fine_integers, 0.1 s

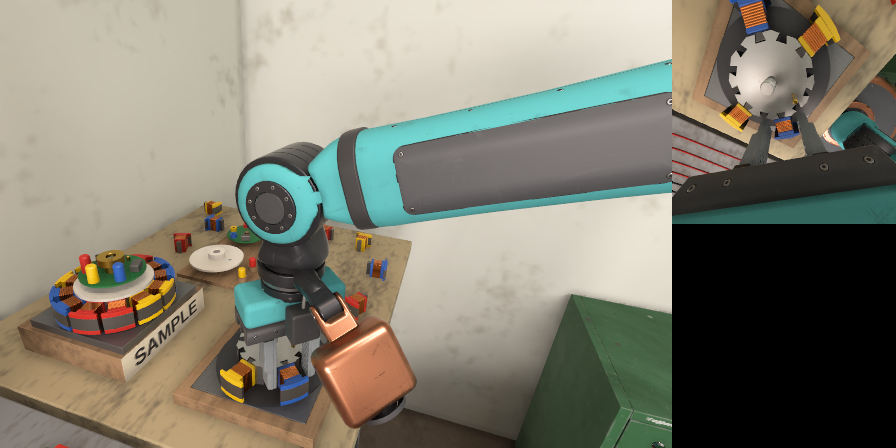R 438 94 55, 0 0 -100, -48 -88 0, 37. Base. Camera 215 364 408, 49 -77 -42, -83 -56 6
43750,9375,5513,-30408,7796,-7,3748,0,0,0

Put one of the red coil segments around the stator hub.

43765,9217,8451,-30360,7995,7,3748,9,-15,0
